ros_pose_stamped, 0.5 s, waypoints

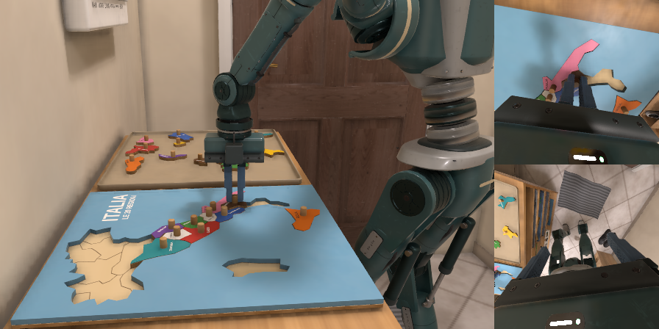R 331 -120 331, 0 0 -100, 0 -100 0, 110. L 74 552 36, -1 1 -100, -58 -81 0, 10. Base. Camera -607 1014 375, 77 -55 -32, -59 -81 0
right_pose: {position: {x: 0.3315, y: -0.1200, z: 0.3311}, orientation: {x: -1.000, y: 0.000, z: 0.000, w: 0.000}}
right_gripper: {position: 0.1100}
left_pose: {position: {x: 0.0739, y: 0.5519, z: 0.0357}, orientation: {x: -0.952, y: 0.307, z: 0.004, w: 0.002}}
left_gripper: {position: 0.0105}
base: {forward: 0.0000, left: 0.0000, turn_left: 0.000}

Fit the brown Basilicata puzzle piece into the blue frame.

right_pose: {position: {x: 0.3314, y: -0.1199, z: 0.3313}, orientation: {x: -1.000, y: 0.000, z: 0.000, w: 0.000}}
left_pose: {position: {x: 0.0737, y: 0.5518, z: 0.0326}, orientation: {x: -0.952, y: 0.307, z: 0.004, w: 0.002}}
left_gripper: {position: 0.0002}
base: {forward: -0.0001, left: 0.0000, turn_left: 0.000}
